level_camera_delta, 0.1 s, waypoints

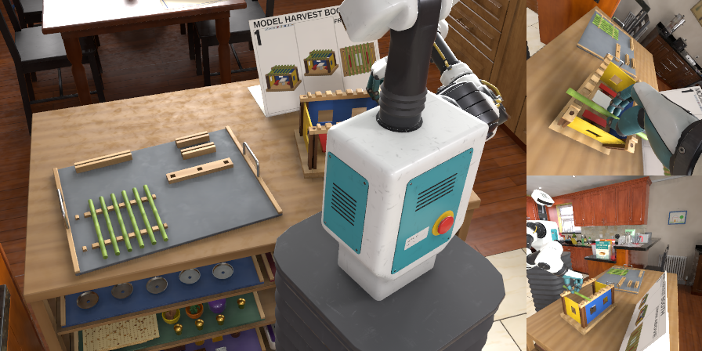R 314 894 1397, -1 100 -1, -99 -1 -10, 6, tips 14 37 124, 23 58 125, 6 58 125, -10 43 56, -22 42 51. Base. Camera 1076, -1 64 77, 100 2 0

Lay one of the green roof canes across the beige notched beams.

R500506500502500500494t501509497i499496499m500496498r500500500l501499501 B500500500
